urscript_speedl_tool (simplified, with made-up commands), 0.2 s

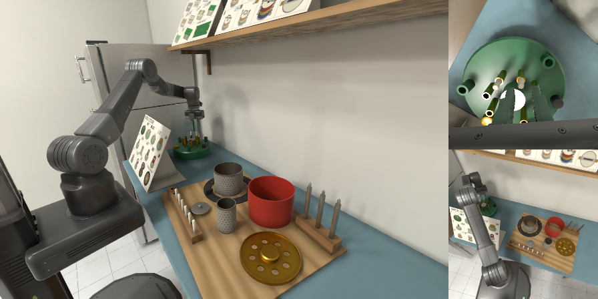R -192 373 1236, 0 100 0, 97 0 -25, 24. Base. Camera 520, -2 39 92, 100 4 0

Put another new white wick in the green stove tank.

speedl(in_tool([-0.153, 0.064, -0.022, 0.00, 0.00, 0.00]), a=5)
rq_move(200)
set_base([0.000, 0.000, 0.00])
